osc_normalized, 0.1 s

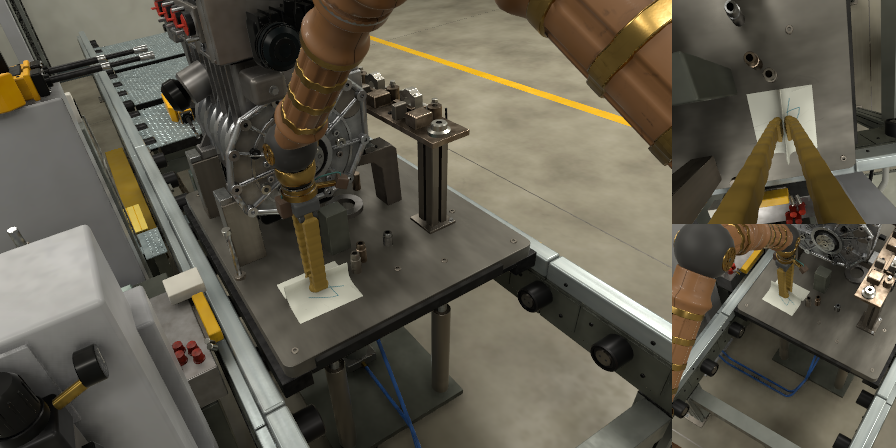R 995 81 635, 0 0 -100, -100 5 0, 3. Camera 252 348 1327, 75 -33 -58, -48 -87 -12

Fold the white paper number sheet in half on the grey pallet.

[0.002, 0.000, 0.015, 0.000, 0.000, 0.000, 1.00]
